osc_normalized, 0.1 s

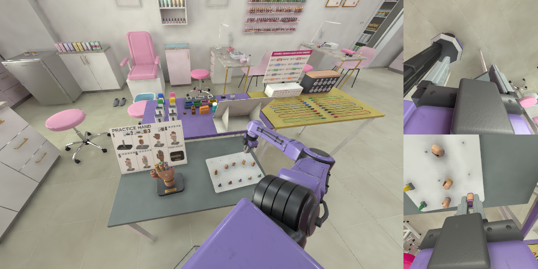R 333 -662 80, 0 -1 -100, 88 -48 1, 15. L 298 439 370, 0 0 -100, 99 12 0, 94. Head -42 45. Camera 110 -55 800, 53 -47 -71, -67 -74 0

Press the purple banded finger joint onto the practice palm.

[0.043, 0.119, 0.069, 0.000, 0.000, 0.000, 1.00, 0.000, 0.000, 0.000, 0.000, 0.000, 0.000, -1.00, 0.000, 0.000]
